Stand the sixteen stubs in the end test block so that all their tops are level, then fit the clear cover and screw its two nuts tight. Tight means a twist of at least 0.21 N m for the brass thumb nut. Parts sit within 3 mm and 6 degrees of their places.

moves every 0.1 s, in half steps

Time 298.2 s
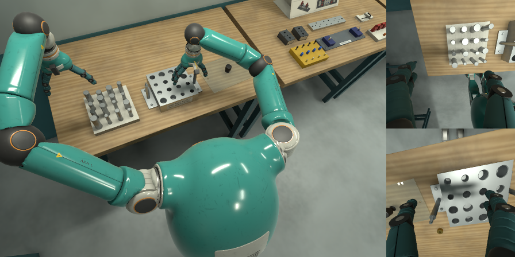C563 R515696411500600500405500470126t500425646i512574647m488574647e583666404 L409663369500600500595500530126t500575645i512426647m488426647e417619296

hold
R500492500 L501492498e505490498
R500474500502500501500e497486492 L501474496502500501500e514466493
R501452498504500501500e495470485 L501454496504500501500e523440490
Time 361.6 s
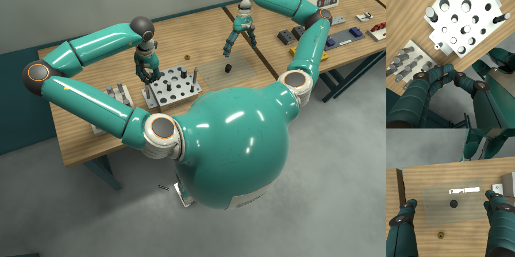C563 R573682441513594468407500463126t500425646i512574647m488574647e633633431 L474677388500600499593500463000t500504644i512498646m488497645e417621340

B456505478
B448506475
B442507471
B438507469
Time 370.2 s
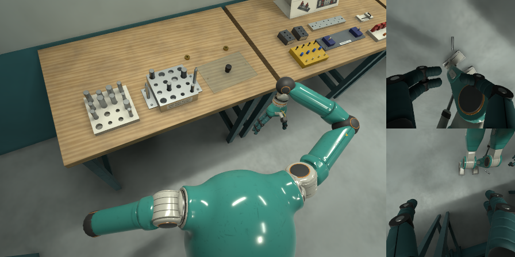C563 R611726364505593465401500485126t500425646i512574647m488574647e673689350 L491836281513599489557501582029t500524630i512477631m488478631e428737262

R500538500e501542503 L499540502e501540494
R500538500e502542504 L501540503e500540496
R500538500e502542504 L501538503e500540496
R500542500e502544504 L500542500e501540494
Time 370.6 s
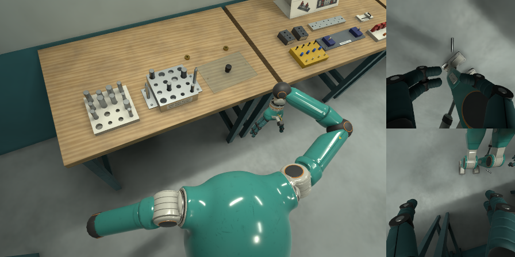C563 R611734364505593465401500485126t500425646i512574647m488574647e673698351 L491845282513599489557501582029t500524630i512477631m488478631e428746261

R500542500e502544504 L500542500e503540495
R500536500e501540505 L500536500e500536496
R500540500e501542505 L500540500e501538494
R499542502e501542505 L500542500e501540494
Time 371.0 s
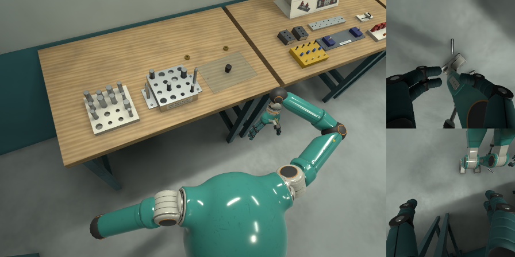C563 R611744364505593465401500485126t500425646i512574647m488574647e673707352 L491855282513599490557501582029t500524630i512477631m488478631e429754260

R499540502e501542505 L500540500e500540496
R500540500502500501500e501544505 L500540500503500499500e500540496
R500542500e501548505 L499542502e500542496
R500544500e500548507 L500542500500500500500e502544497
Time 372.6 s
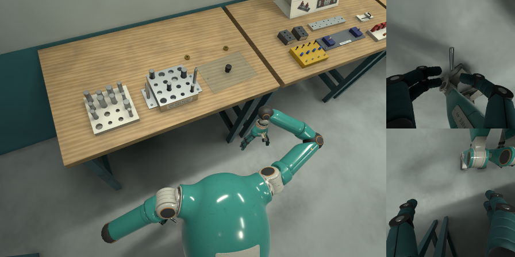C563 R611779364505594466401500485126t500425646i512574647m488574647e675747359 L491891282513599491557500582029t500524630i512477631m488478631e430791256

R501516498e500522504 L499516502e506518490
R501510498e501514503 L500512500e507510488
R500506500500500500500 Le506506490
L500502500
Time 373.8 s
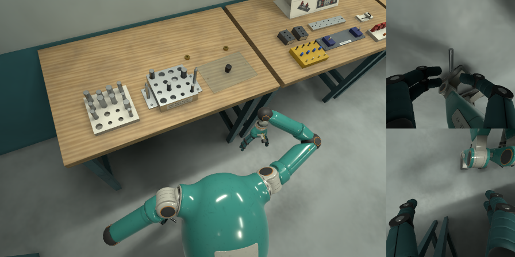C563 R611782364505594466401500485126t500425646i512574647m488574647e675751359 L491893283513599491557500582029t500524630i512477631m488478631e431794253

L500504500
L498520500
L498536500500498500500
L500548500500496500500
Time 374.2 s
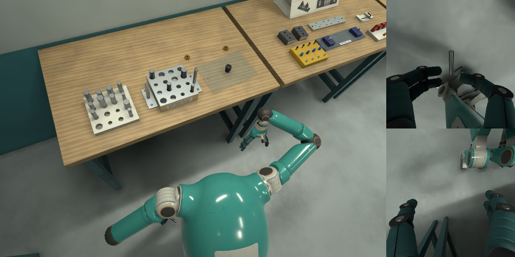C563 R611782364505594466401500485126t500425646i512574647m488574647e675751359 L491898282513599491556500583029t500524630i512477631m488478631e433796253

L500554500500496500500
L500552500502496500500
L500548498502496500500
L500538498500496500500
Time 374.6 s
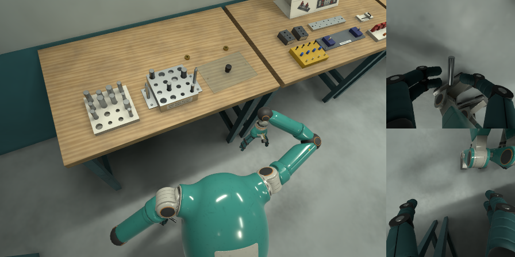C563 R611782364505594466401500485126t500425646i512574647m488574647e675751359 L491909282513599492553500585029t500524630i512477631m488478631e437802253

L500528498
L500520498500498500500
L502514500
hold
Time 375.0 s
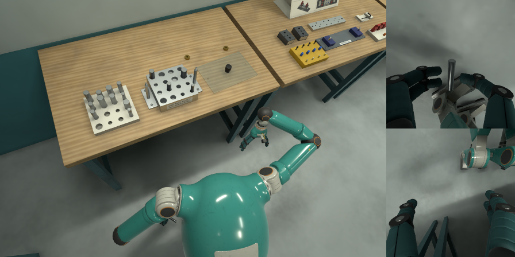C563 R611782364505594466401500485126t500425646i512574647m488574647e675751359 L491913282513599492552500585029t500524630i512477631m488478631e440805253

hold
hold
L500512502498500498500
L497524504498498498500
L499528504
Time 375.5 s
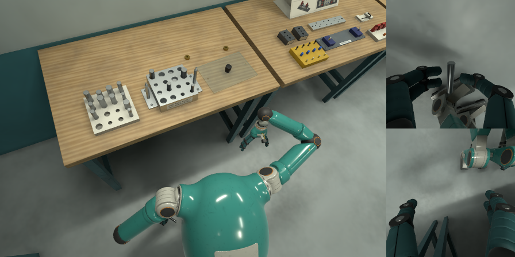C563 R611782364505594466401500485126t500425646i512574647m488574647e675751359 L491916283514599492552500586029t500524630i512477631m488478631e440806254

L500528502
L500520502
L502510500500500498500
hold
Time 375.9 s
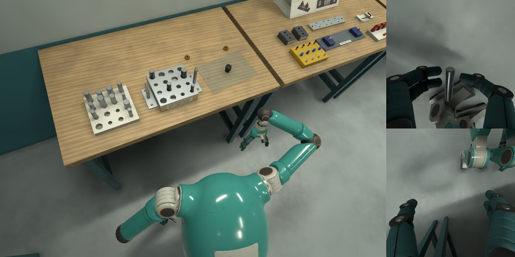C563 R611782364505594466401500485126t500425646i512574647m488574647e675751359 L491920283515599492551500586029t500524630i512477631m488478631e442808255

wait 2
Lt500496500i500505500m500505500
hold
Li500505500m500505500
Lt500497500i500505500m500505500
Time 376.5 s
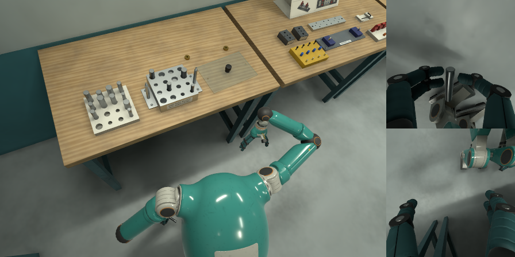C563 R611782364505594466401500485126t500425646i512574647m488574647e675751359 L491920283515598492551499586022t500521630i512481631m488482631e442808255

Lt500497500i500505500m500505500
Lt500497500i500505500m500505500
Lt500496500i500505500m500505500
Lt500496500i500505500m500505500
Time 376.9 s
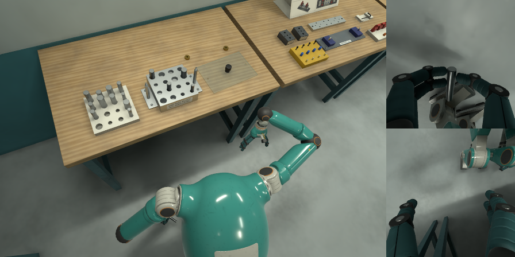C563 R611782364505594466401500485126t500425646i512574647m488574647e675751359 L491920283515598492551500586014t500518630i512486631m488487631e442808255

Lt500496500i500505500m500505500
Lt500500499i500501499m500501499
Lt500498498i500502499m500502499
Lt500496497i500503498m500503498
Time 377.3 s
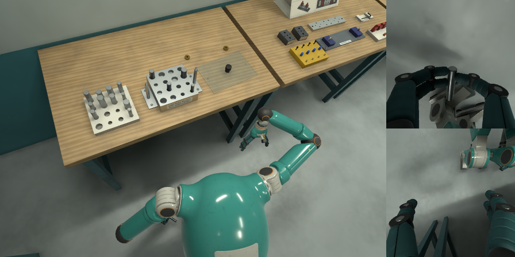C563 R611782364505594466401500485126t500425646i512574647m488574647e675751359 L491920283515598491551500586010t500516630i512489631m488489631e442808255

Lt500495497i500504498m500504498
hold
Lt500494497i500505498m500506497
hold
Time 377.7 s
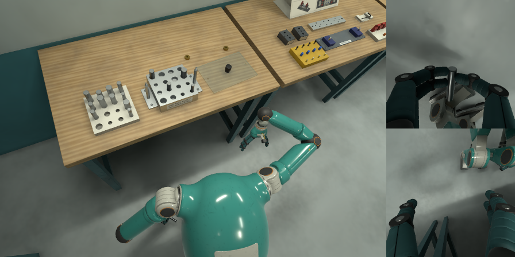C563 R611782364505594466401500485126t500425646i512574647m488574647e675751359 L491920283515598492551500586010t500516630i512489631m488489631e442808255

hold
hold
hold
hold
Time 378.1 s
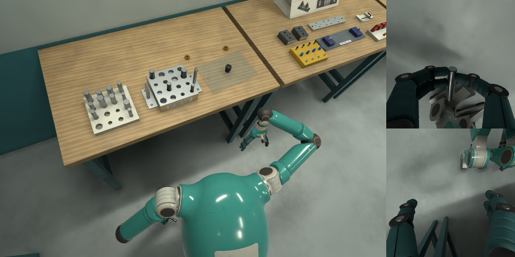C563 R611782364505594466401500485126t500425646i512574647m488574647e675751359 L491920283515598492551499586009t500516630i512489630m488489631e442808255

L498502502
L493502505
L491500506
L488500508
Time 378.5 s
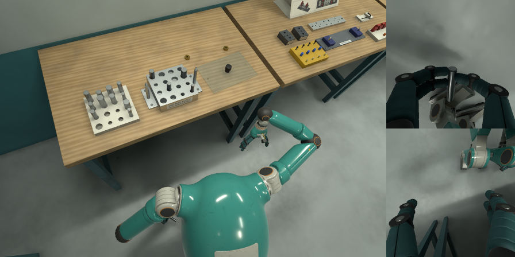C563 R611782364505594466401500485126t500425646i512574647m488574647e675751359 L490920284515598492551499586009t500516630i512489631m488489631e441808256

L491500506
L491502505
L493502503
hold
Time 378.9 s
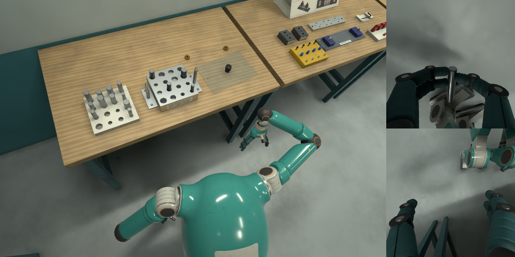C563 R611782364505594466401500485126t500425646i512574647m488574647e675751359 L488920285515598492551499586009t500516630i512489631m488489631e440808257

L498500502
hold
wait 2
L500500500t500497499i500502499m500503499
Lt500500501i500501500m500501500
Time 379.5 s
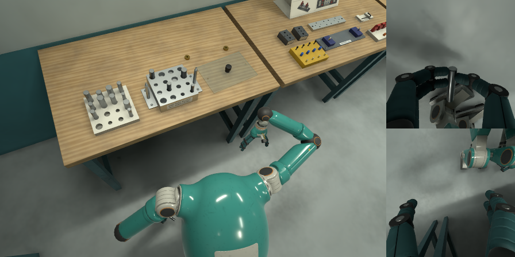C563 R611782364505594466401500485126t500425646i512574647m488574647e675751359 L488920285515599492551500586009t500516630i512489631m488489631e440807257

Lt500502500i500498500m500498500
Lt500503500i500497500m500497500
Lt500504500i500495500m500495500
Lt500507500i500491500m500491500
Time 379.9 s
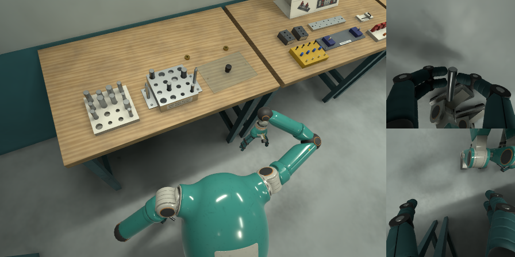C563 R611782364505594466401500485126t500425646i512574647m488574647e675751359 L488920285515599492551500586016t500520630i512486631m488486631e440807257

Lt500504499i500493500
Lt500501499
hold
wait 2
L502500502
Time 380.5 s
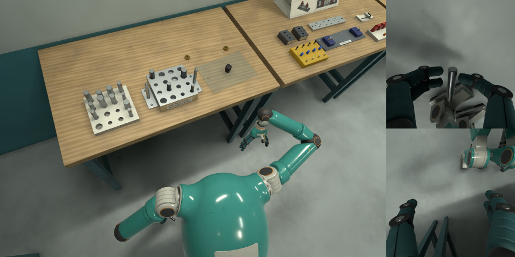C563 R611782364505594466401500485126t500425646i512574647m488574647e675751359 L488920285515598492551500586025t500522629i512480631m488479631e440807257

L502502502
L502506502
L502506500
L500504500
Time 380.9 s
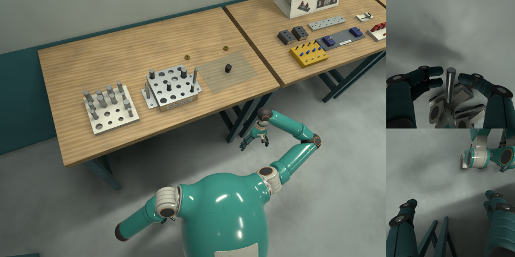C563 R611782364505594466401500485126t500425646i512574647m488574647e675751359 L489921285515598492551499586025t500522629i512480631m488479631e441808257

L500504500
L500502500
hold
hold
Lt500494500i500505500m500505500
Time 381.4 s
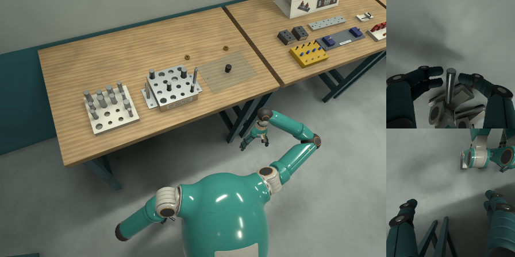C563 R611782364505594466401500485126t500425646i512574647m488574647e675751359 L488921285515598492551499586024t500521629i512480631m488479631e441808257

L498500502
Li500505500m500505500
Lt500497500i500506500m500505500
Lt500498500i500505500m500505500
